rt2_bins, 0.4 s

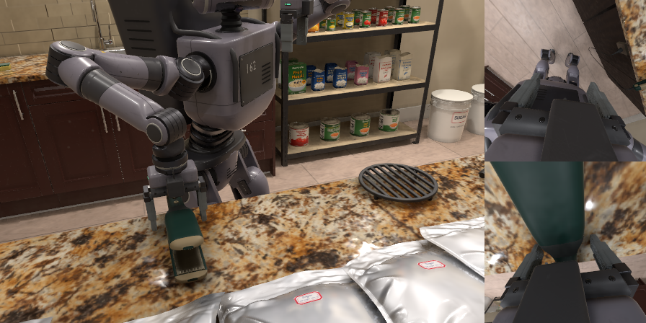R 234 -549 22, 0 0 -100, -71 -71 0, 94. L 278 -30 293, 0 0 -100, 0 -100 0, 94. Camera 711 -1080 506, -45 77 -45, 87 49 -4

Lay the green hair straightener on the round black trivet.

0 128 128 123 128 128 128 22 128 128 128 128 128 128 0
